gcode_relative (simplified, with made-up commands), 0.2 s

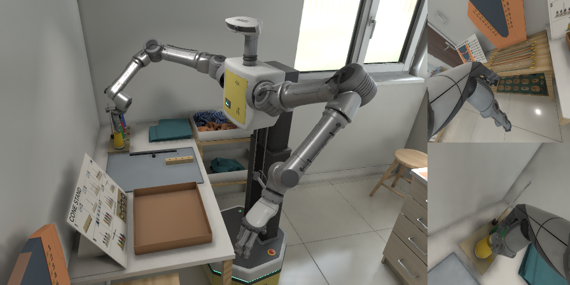R 628 -483 148, 7 1 -100, 13 -99 0, 15, tips 15 29 134, 17 73 136, 7 48 73, -11 45 65. L 378 618 213, 0 0 -100, -92 -40 0, 104, tips 9 10 133, 25 -112 135, 6 -113 135, -11 -113 131. Base. Camera 784 1188 948, -37 -79 -49, -91 42 2

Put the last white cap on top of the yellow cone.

T1 G91 G1 X0.0 Y0.8 Z0.9 A0.0 B0.0 C0.0 S15.9
T1 M100 (thumb) 0.0 -1.1 -1.0
T1 M100 (index) 0.0 1.2 -0.9
